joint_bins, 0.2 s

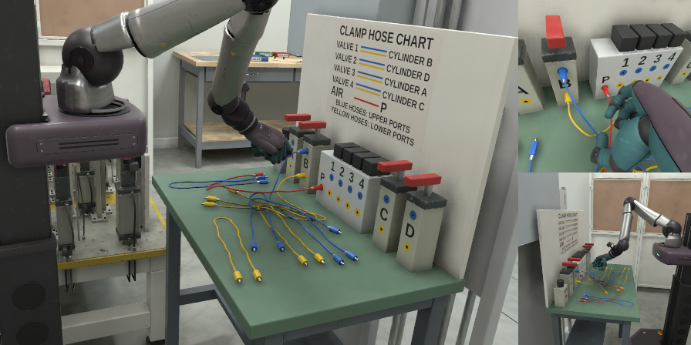R joints 36 64 48 124 33 -55 -11, 535 54 985, 33 37 -87, 75 -66 0, 12, tips 17 28 106, 17 66 108, 6 44 74, -10 40 66, -22 39 59. Torso joints 846. Base. Camera -162 -1027 1393, 49 81 -33, 86 -50 7

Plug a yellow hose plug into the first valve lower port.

141 137 122 123 79 174 109 31 128 128 128 128 128 128 128 128 128 128 128 128 128 128 128 129 128 128 128
